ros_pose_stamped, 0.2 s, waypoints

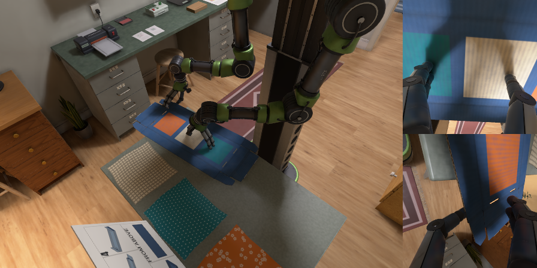R 304 -430 9, 58 11 -81, 81 7 59, 62, tips 0 -4 143, 12 74 146, -12 74 146. L 371 -141 17, 1 0 -100, 17 -99 0, 126, tips 0 75 145, 12 -74 147, -12 -75 146. Base. Camera 823 463 950, -39 -51 -77, -74 67 -7
right_pose: {position: {x: 0.3040, y: -0.4300, z: 0.0091}, orientation: {x: 0.637, y: 0.706, z: 0.248, w: 0.186}}
right_gripper: {position: 0.0616}
right_thumb: {thumb_x: 0.0000, thumb_y: -0.0045, thumb_z: 0.1432}
right_index: {index_x: 0.0115, index_y: 0.0742, index_z: 0.1462}
right_middle: {middle_x: -0.0115, middle_y: 0.0742, middle_z: 0.1462}
left_pose: {position: {x: 0.3715, y: -0.1413, z: 0.0166}, orientation: {x: -0.997, y: -0.083, z: -0.005, w: 0.001}}
left_gripper: {position: 0.1261}
left_thumb: {thumb_x: 0.0000, thumb_y: 0.0750, thumb_z: 0.1453}
left_index: {index_x: 0.0115, index_y: -0.0743, index_z: 0.1466}
left_middle: {middle_x: -0.0115, middle_y: -0.0746, middle_z: 0.1463}
base: {forward: 0.0000, left: 0.0000, turn_left: 0.000}

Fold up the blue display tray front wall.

right_pose: {position: {x: 0.3044, y: -0.4305, z: 0.0147}, orientation: {x: 0.638, y: 0.706, z: 0.246, w: 0.185}}
right_gripper: {position: 0.0441}
right_thumb: {thumb_x: 0.0000, thumb_y: 0.0125, thumb_z: 0.1321}
right_index: {index_x: 0.0115, index_y: 0.0743, index_z: 0.1461}
right_middle: {middle_x: -0.0115, middle_y: 0.0743, middle_z: 0.1461}
left_pose: {position: {x: 0.3692, y: -0.1391, z: 0.0043}, orientation: {x: -0.997, y: -0.081, z: -0.003, w: 0.003}}
left_gripper: {position: 0.1171}
left_thumb: {thumb_x: 0.0000, thumb_y: 0.0719, thumb_z: 0.1469}
left_index: {index_x: 0.0115, index_y: -0.0671, index_z: 0.1493}
left_middle: {middle_x: -0.0115, middle_y: -0.0646, middle_z: 0.1503}
base: {forward: 0.0001, left: -0.0001, turn_left: 0.000}
